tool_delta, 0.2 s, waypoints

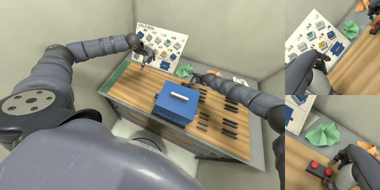R 365 621 459, -16 98 8, 44 0 90, 22, tips 15 21 124, 15 73 125, 6 43 75, -10 40 66, -21 39 59. L 40 482 520, 0 100 0, -72 1 -69, 71, tips 15 12 123, 15 -104 124, 6 -44 74, -10 -40 66, -21 -39 60. Base. Camera 684, 0 87 50, 100 0 0

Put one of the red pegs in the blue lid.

R497501511500500500495t500503500i500496500m500500500r500501500l499500500 L500500500500500498499t500499500i500498500m500500500r500500499l499500500 B500500500
